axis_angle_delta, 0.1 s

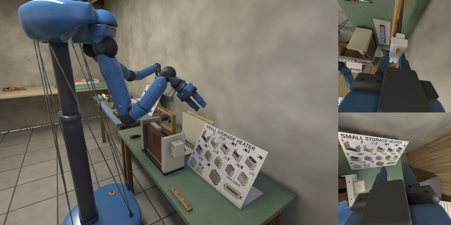R 441 -518 451, 55 -46 -70, 2 -82 57, 47. L 669 259 390, 0 -57 -82, 100 0 0, 29. Base. Camera -130 -1168 708, 49 81 -32, 86 -51 0

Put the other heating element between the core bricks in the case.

right position: -0.1 -0.1 0.0; gripper: 4.7
left position: 0.5 -4.1 0.8; rotation: 0.89 0.41 -0.17 1.5; gripper: 0.0
base: 0.0 0.0 0.0
